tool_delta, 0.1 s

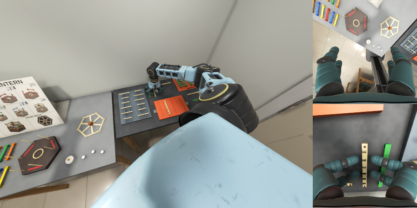R -15 633 521, 0 100 0, -97 0 -22, 21, tips 19 -19 108, 19 19 109, -19 19 109, -19 -19 108. L -520 250 77, 0 100 0, 69 0 73, 112, tips 19 66 131, 19 -66 131, -19 -66 131, -19 66 131. Base. Head -47 57. Camera 1430, 0 84 55, 100 0 0

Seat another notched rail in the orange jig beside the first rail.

R496499500500500501491t500504500i500495500m500495500r500504500 L500500500 B500500500 E500500
